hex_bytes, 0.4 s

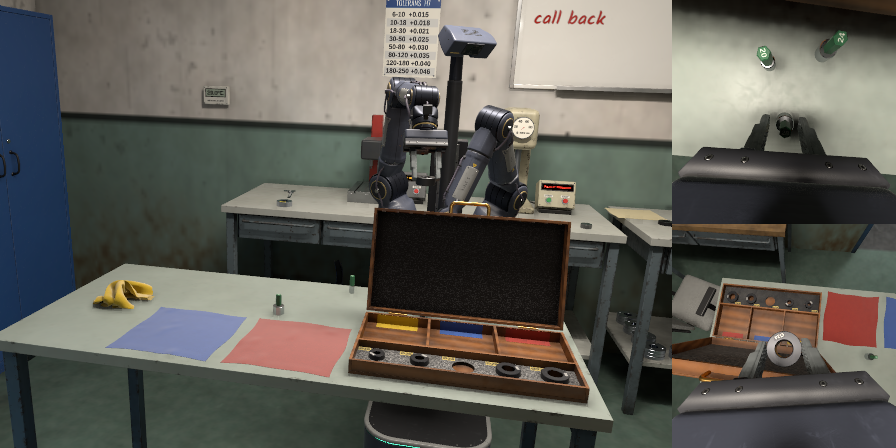R 239 219 1425, 1 86 -51, -100 0 -1, 48. L 338 596 1579, -3 98 -20, -99 0 17, 40. Base. Camera 636, 1 24 97, 100 -3 0

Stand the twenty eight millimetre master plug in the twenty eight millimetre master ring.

800800800800800800A648008008008047FF7F9FFF800800800
